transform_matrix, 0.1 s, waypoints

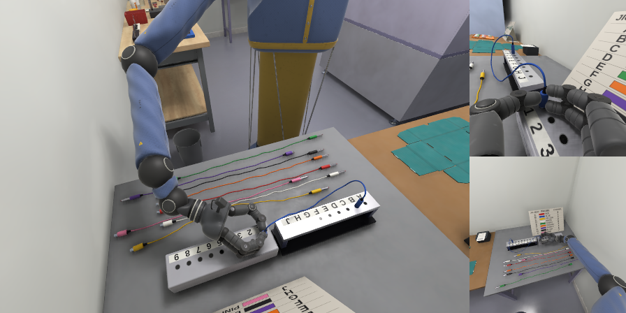R 921 -36 84, 10 96 -27, 99 -8 9, 6, tips 0 -22 160, 15 6 161, -15 7 162. Base. Camera 1154 -40 652, -66 -17 -73, -19 98 -5
matrix: -0.067 0.993 0.101 0.921 0.282 -0.078 0.956 -0.036 0.957 0.092 -0.274 0.084; gripper: 0.006; thumb: 0.000 -0.022 0.160; index: 0.015 0.006 0.161; middle: -0.015 0.007 0.162
base: 0.000 0.000 0.000

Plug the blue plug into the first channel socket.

matrix: -0.077 0.991 0.106 0.920 0.285 -0.080 0.955 -0.040 0.955 0.103 -0.277 0.074; gripper: 0.000; thumb: 0.000 -0.008 0.153; index: 0.015 -0.005 0.155; middle: -0.015 -0.005 0.155
